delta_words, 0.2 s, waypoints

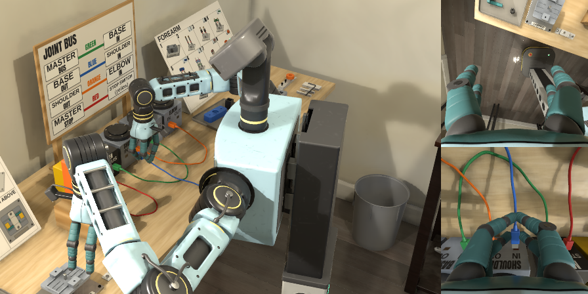R -208 1150 1689, 1 100 0, -52 0 -85, 0, tips 18 -2 131, 19 7 132, -19 14 130, -19 -12 130. L -238 908 1015, 0 100 0, 25 0 97, 112, tips 19 66 131, 19 -66 131, -19 -66 131, -19 66 131. Base. Camera 1221, 1 55 84, 100 -2 0

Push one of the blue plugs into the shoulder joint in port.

R left 5 down 19 away 3 tipaway 0t500526483i500462471m500466478r500534478 L right 0 B500500500
